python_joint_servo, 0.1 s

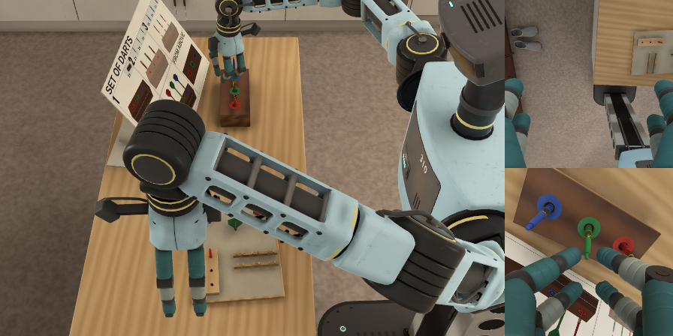R joints 81 79 -89 77 -87 78 59, 467 -530 124, 7 4 -100, -48 88 0, 13, tips 19 -14 131, 19 15 131, -19 14 131, -19 -14 131. L joints 144 23 -129 47 -47 115 -74, 502 267 526, 0 0 -100, 0 -100 0, 112, tips 19 66 131, 19 -66 131, -19 -66 131, -19 66 131. Torso joints 731. Base. Camera 423 666 1194, -1 -63 -78, -100 3 -1
right.servo_j([1.422, 1.381, -1.560, 1.346, -1.522, 1.362, 1.022])
right.gripper.move(0.013)
right.move_thumb(0.019, -0.014, 0.131)
right.move_index(0.019, 0.015, 0.131)
right.move_middle(-0.019, 0.014, 0.131)
right.move_ring(-0.019, -0.014, 0.131)
left.servo_j([2.516, 0.405, -2.245, 0.816, -0.812, 2.010, -1.287])
left.gripper.move(0.112)
left.move_thumb(0.019, 0.066, 0.131)
left.move_index(0.019, -0.066, 0.131)
left.move_middle(-0.019, -0.066, 0.131)
left.move_ring(-0.019, 0.066, 0.131)
torso.move(0.731)
base.move(0.000, 0.000, 0.000)

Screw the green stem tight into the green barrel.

right.servo_j([1.401, 1.378, -1.536, 1.342, -1.495, 1.405, 0.407])
right.move_middle(-0.019, 0.013, 0.131)
right.move_ring(-0.019, -0.013, 0.131)
